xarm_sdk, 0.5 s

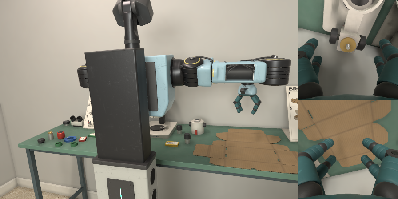R 378 -461 960, 0 0 -100, 34 94 0, 50, tips 19 -33 131, 19 33 131, -19 33 131, -19 -32 131. L 580 48 986, 5 3 -100, -24 97 2, 107, tips 19 62 131, 19 -61 131, -19 -61 131, -19 61 131. Base. Camera -753 -345 1262, 92 33 -20, 32 -94 -7
right.set_servo_cartesian([378.5, -461.4, 959.6, 179.9, 0.1, 160.3])
right.set_gripper_position(378)
right.move_thumb(18.6, -33.0, 130.8)
right.move_index(18.6, 32.8, 131.1)
right.move_middle(-18.6, 33.1, 130.8)
right.move_ring(-18.6, -32.5, 130.7)
left.set_servo_cartesian([579.6, 48.0, 985.8, 179.1, 3.1, -166.1])
left.set_gripper_position(816)
left.move_thumb(18.6, 62.3, 131.5)
left.move_index(18.6, -61.0, 131.4)
left.move_middle(-18.6, -61.2, 131.1)
left.move_ring(-18.6, 61.0, 131.2)
base.move(0.0, 0.0, 0.0)

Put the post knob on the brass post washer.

right.set_servo_cartesian([378.4, -461.2, 959.7, 180.0, 0.1, 160.3])
right.set_gripper_position(377)
right.move_thumb(18.6, -33.4, 130.7)
right.move_index(18.6, 32.7, 131.1)
right.move_middle(-18.6, 32.8, 130.8)
right.move_ring(-18.6, -33.4, 130.7)
left.set_servo_cartesian([576.1, 51.1, 1011.7, 179.1, 3.1, -166.1])
left.set_gripper_position(850)
left.move_thumb(18.6, 65.6, 131.5)
left.move_index(18.6, -64.0, 131.9)
left.move_middle(-18.6, -64.1, 131.8)
left.move_ring(-18.6, 65.1, 132.0)
base.move(0.0, 0.2, 0.0)
